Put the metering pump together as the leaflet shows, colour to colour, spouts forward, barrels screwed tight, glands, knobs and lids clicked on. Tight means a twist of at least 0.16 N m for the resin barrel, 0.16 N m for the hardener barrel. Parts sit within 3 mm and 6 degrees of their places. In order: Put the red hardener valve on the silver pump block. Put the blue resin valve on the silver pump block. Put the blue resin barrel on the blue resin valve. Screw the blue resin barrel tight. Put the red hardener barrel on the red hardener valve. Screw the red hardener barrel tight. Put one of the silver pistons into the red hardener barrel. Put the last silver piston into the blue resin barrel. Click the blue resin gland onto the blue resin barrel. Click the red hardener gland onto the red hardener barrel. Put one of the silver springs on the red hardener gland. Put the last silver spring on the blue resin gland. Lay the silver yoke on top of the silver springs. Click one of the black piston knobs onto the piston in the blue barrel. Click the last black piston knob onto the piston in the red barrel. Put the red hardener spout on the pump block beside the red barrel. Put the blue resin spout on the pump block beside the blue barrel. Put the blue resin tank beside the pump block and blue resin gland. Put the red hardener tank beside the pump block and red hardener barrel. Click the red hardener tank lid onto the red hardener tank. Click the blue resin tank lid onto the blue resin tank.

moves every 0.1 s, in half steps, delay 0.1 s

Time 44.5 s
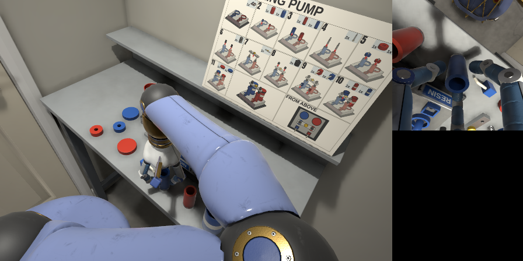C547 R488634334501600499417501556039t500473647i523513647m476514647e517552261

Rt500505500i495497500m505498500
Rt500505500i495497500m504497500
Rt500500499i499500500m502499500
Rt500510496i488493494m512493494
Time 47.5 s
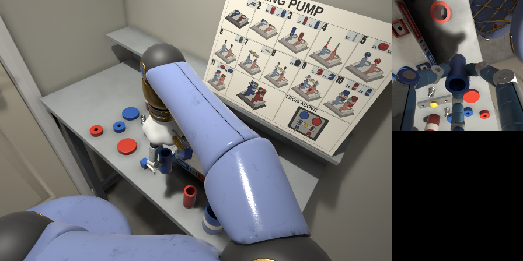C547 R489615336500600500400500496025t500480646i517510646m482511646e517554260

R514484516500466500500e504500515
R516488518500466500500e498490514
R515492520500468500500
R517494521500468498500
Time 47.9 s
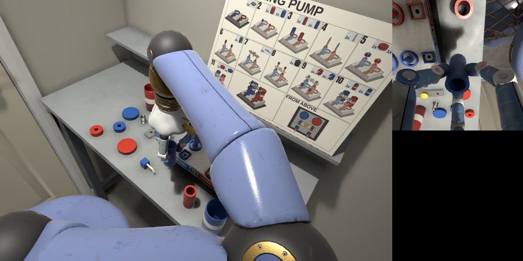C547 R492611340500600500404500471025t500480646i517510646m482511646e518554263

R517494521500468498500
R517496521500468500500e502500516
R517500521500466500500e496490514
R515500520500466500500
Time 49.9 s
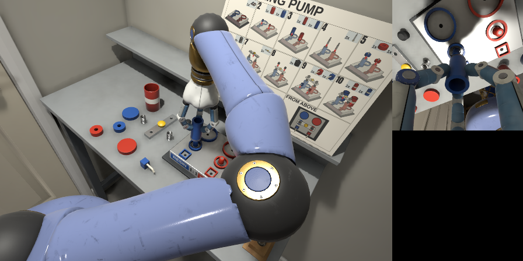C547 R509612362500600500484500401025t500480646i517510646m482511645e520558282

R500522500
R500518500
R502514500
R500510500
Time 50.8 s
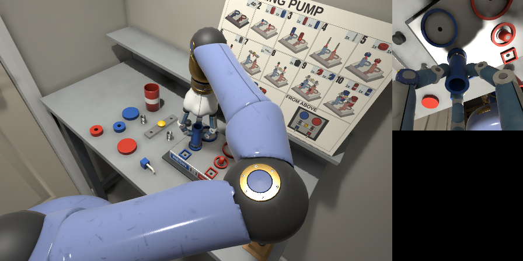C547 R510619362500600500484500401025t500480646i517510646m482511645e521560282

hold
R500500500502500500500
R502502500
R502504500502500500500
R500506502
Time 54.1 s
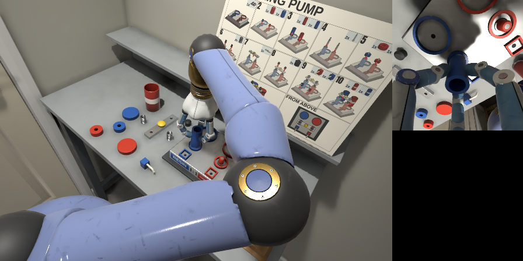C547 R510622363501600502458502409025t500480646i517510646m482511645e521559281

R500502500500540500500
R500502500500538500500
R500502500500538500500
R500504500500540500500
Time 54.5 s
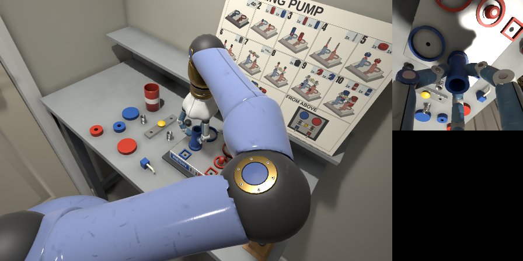C547 R510622363501600502434502425025t500480646i517510646m482511645e520556281

R500504500500540500500
R500502500500540500500
R500502500500538500500
R500504500500538500500
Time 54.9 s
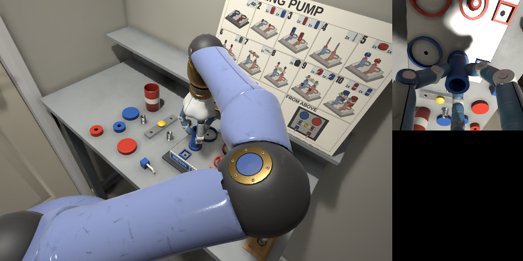C547 R510622363502600501415502447025t500480646i517510646m482511645e518553281

R500504502500540500500
R500502502498540500500
R500502502500540500500
R500504502500540500500
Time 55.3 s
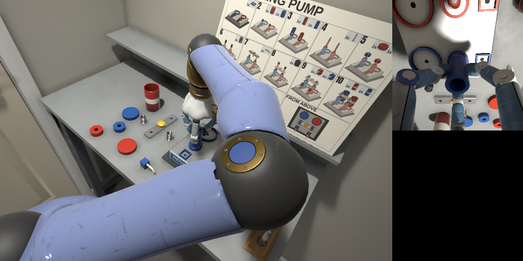C547 R510622363502600500404502474025t500480646i518509646m482511645e516550282

R500504500500540500500
R500502502500538500500i471484480m527482481
R500502502500538500500
R500504502500540500500
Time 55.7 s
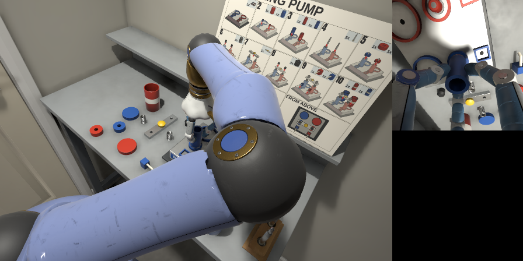C547 R510622363502600500400502502025t500480646i517509646m482511645e515547282

R500504502500540500500
R500502502500540500500
R500502502500540500500
R500504502500538500500
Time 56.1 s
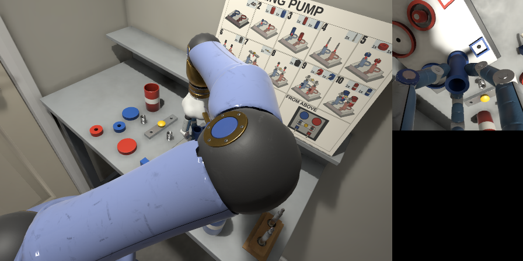C547 R510622363502600499405503531025t500480646i517510646m482510645e513544283

R500504502500538500500
R500502502500540500500
R500502502500540500500
R500504502500540500500
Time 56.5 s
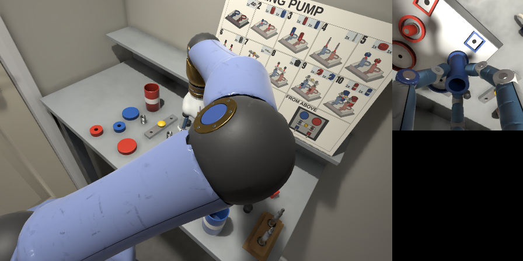C547 R510622363502600498418503557025t500480646i517510646m482510645e511541284

R500502502500538500500
R500502502500538500500
R500504502502540500500
R500504502502540500500
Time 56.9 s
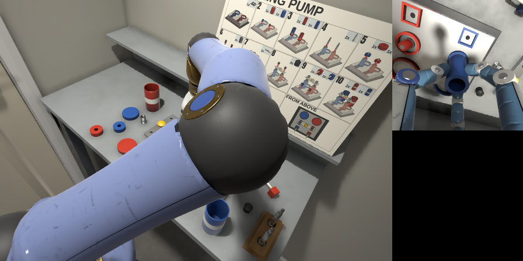C547 R510622362502600498437503578025t500479646i517509646m482510645e508539285

R500502502500540500500
R499502504500540500500
R500504502500538500500
R500504502500540500500
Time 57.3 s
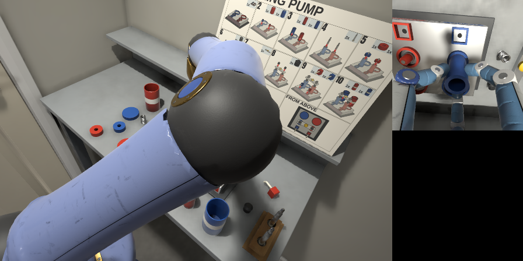C547 R510622362501600498463502593025t500479646i517509645m482510645e506536286

R500502502500540500500
R500502502500538500500
R500504502500526500500
hold
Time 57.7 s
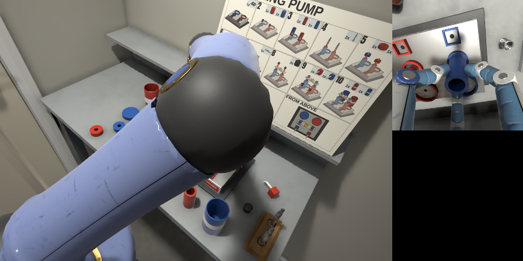C547 R510622362501600497489503599025t500479646i517509645m482510645e504534287

hold
hold
R500504502500510500500t500525486i472484481m528484481
R502502502500524500500
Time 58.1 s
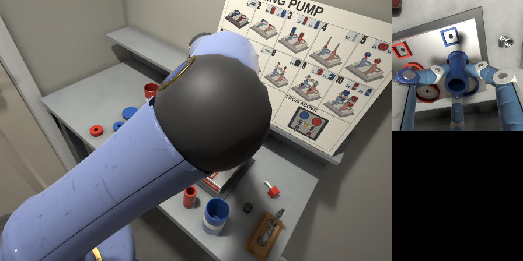C547 R510622362501600497492503600025t500479646i517510645m482510645e504533287

R502504502500530500500
R500504502500530500500
R500502502500532500500
R502502502500532500500
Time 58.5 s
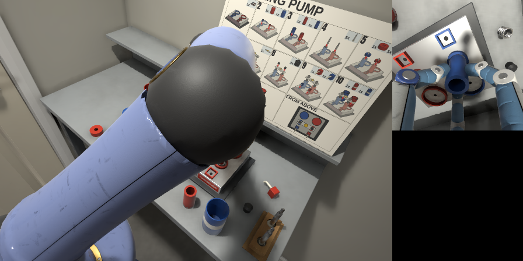C547 R510622362500600497514503599025t500480646i517510645m482510645e502532288

R502504502502532500500
R502504502502532500500
R502502502500532500500
R501502504500530500500
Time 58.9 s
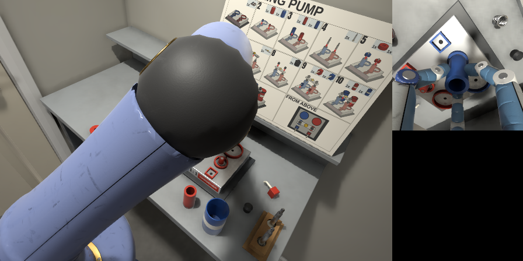C547 R510622362499600498537502593025t500480646i517509645m482510645e500531288

R502504502500530500500
R502504502500532500500
R502502502500532500500
R502502502500532500500
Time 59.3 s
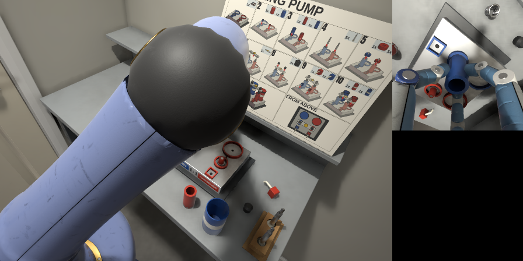C547 R510622362499600498557503582025t500479646i517509645m482510645e499529289

R502504502500532500500
R502504502500532500500
R502504502500532500500
R502502502500532500500
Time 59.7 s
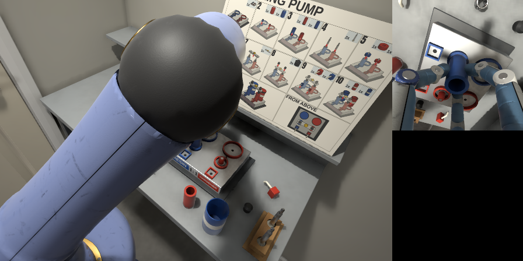C547 R510622362498600498574503567025t500479646i517510645m482510645e497528290

R502502502500530498500
R502504502500530498500
R502504502500532500500
R502504502500532500500
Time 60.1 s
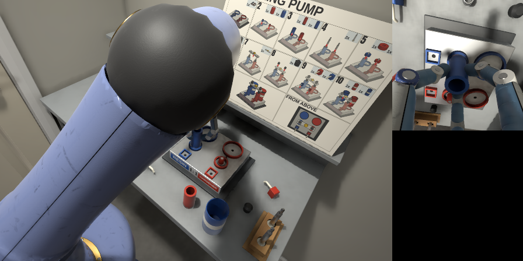C547 R510622362498600498587502548025t500480646i517510645m482510645e495527291

R502502502500532500500
R502502502500532500500i473483482
R502504502502532500500
R502504502500532500500
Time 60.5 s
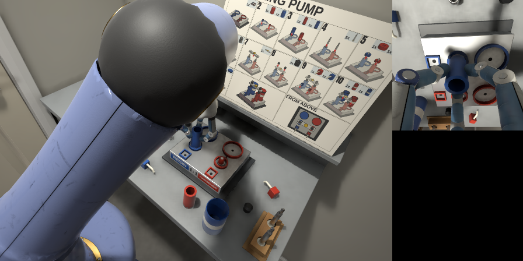C547 R510622363498600499596503527025t500479646i517509645m482510645e494526292

R502502502500530500500
R502504502500530500500
R502504502500532498500
R502502502500532500500
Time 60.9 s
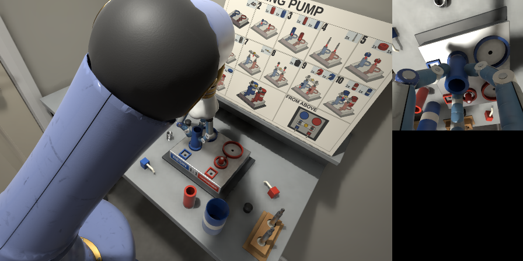C547 R510622363498600499600502504025t500480646i517509645m482510645e492525292

R502502502500532500500
R502504502500532500500
R502504502500532500500
R502502500500532500500
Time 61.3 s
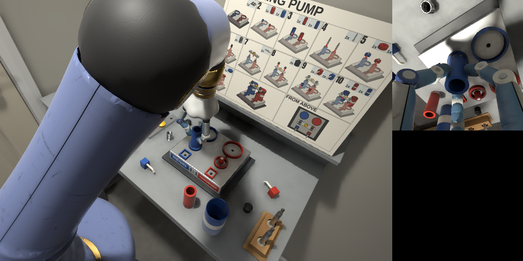C547 R510622363498600500598502481025t500480646i517509645m482510645e490524293

R502502500500532500500
R502504502500532498500
R502504502500530498500
R502504500500530500500
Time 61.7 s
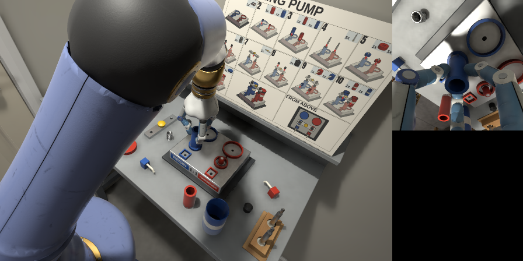C547 R510622363498600500591502459025t500480646i517509645m482510645e489523294

R502502500500532500500
R502502500500532500500
R502504500500532500500
R502504500500532500500
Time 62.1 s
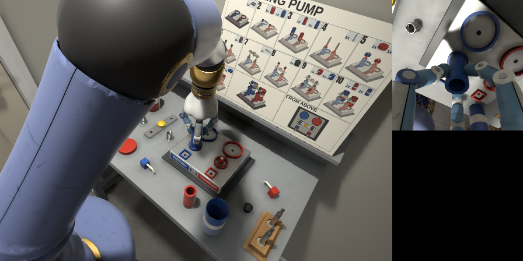C547 R510622363498600501579502439025t500480646i517509645m482510645e487522294

R502504500500532500500
R502504500500532500500
R502504500500530500500
R502504500500530500500
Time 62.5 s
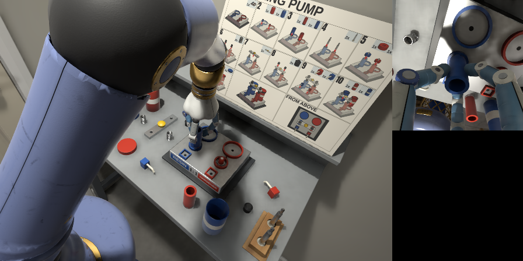C547 R510622363498600501563502422025t500480646i517509645m482510645e486521295

R502502500500532500500
R502504500500532500500
R502504500500532500500
R502504500500532500500
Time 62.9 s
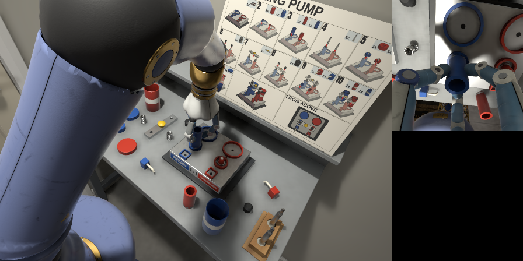C547 R510622363499600502544502410025t500480646i517509645m482510645e484520296

R502504500500520500500
R502504500500508500500
hold
hold
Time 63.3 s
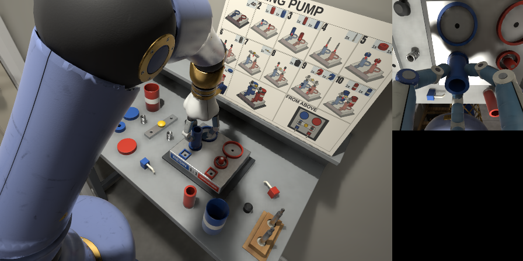C547 R510622363499600502532502405025t500480646i517510645m482511645e484520296

R500500500
hold
hold
hold
R500500500
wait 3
Rt500521489i477486486m523487486
Rt500508497i491494496m510495496
R502502500t500499500i500500501m500500501
Rt500499500i501500500m499500500e508504497
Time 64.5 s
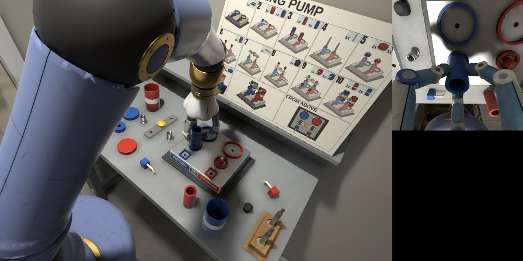C547 R510622363499600502532502405026t500479646i518510646m481511646e483520296

Rt500498500i501501500m499501500
Rt500498499i502501499m499501499
Rt500495500i505503500m496502500
Rt500494500i506504500m494503500
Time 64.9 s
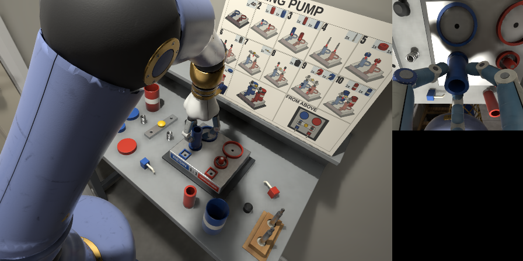C547 R510622363499600502532502405031t500476646i519511646m479512646e484520296

Rt500495501
Ri503502500m498501500
hold
R498500500498492498500e508504497
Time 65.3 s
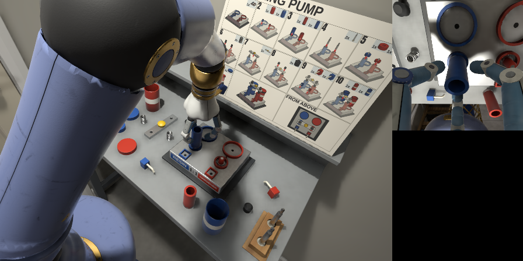C547 R510622363499600502532502405043t500471646i525514646m474515646e484520296

R496502501496482497500i501500500
R498502500498476500500e521512491
R498500500498470500500e531516484
R500500498500452500500e546526474
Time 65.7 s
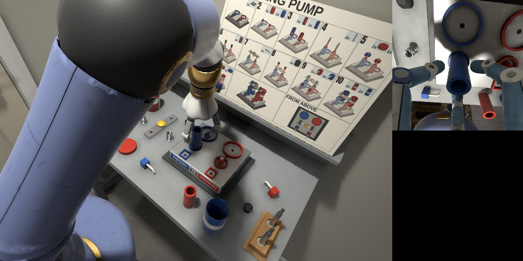C547 R509623363500600500545500411043t500471647i526515646m474515646e487522295

R500500500500432500500e548528472
R502498500500412500500
R500498502500398500500
R500500500500392500500
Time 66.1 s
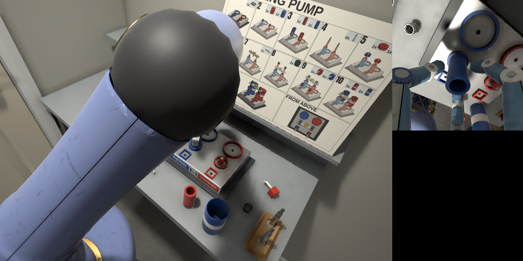C547 R509622363500600500585500448043t500471647i526515646m474515646e496527290

R500502500500392502500
R500500500500392502500
R500500500500392500500
R500500500500392500500e521524491
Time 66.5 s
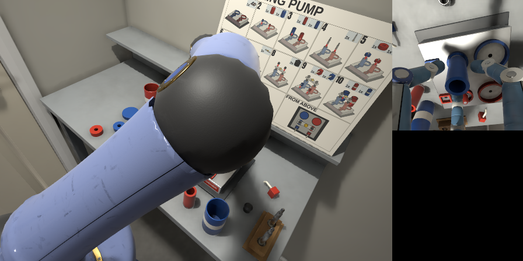C547 R510622363499600500597501526043t500471647i526515646m474515646e503533286

R500500500500392500500
R500500500500394500500
R500500498500392500500
R500500500500390500500
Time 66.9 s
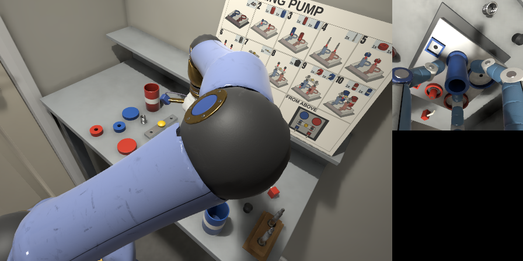C547 R510622362500600500549500587043t500471647i526515646m474515646e509539284

R500500502498392500500
R500500500498392500500
R500500500500392500500e525540495
R500500498500392500500
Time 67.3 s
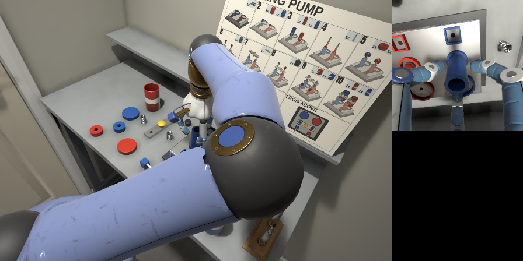C547 R510622363500600499470501595043t500471647i526515646m474515646e514546283

R500502500500392500500
R498502500498392500500
R498500500500392500500e518536503
R500500500500390500500
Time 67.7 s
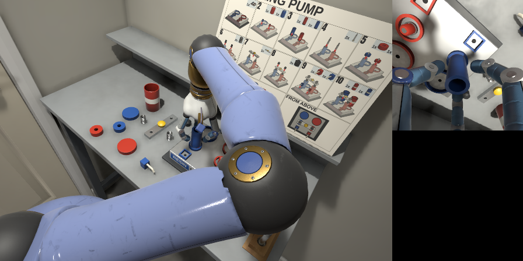C547 R510622363500600499410501544043t500471647i526515646m474515646e518554282

R502500500500392500500e508520501
R500500502500392500500e502504502
R498498502500392500500
R500500500500392500500e500496500
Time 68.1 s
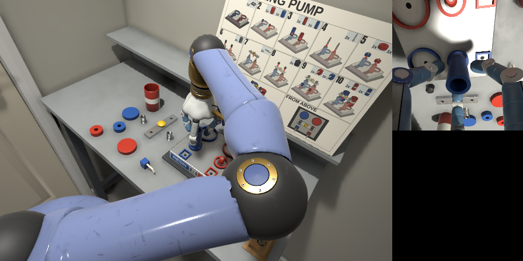C547 R510622363500600500406500465043t500471647i526515646m474515646e521559282

R500502498500394500500
R500500498500402500500
R500498500500414500500e504512501
R500498500500438500500e496490499
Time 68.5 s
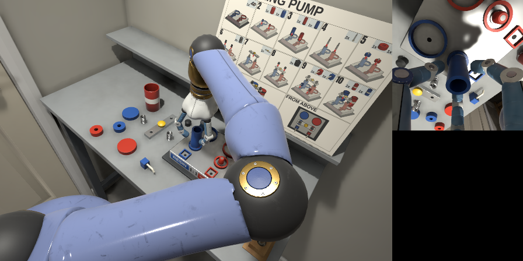C547 R510623363500600500455500411043t500471647i526515646m474515646e522560283

R498498500500462500500
R500500500500480500500
hold
hold
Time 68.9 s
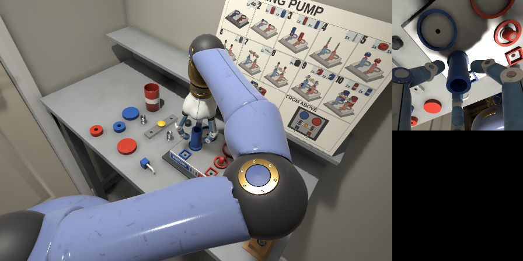C547 R510622363500600500480500402043t500471647i526515646m474515646e521560283

hold
Rt500505500i496498500m504498500
hold
Rt500505500
Rt500505500i496498500m504498500
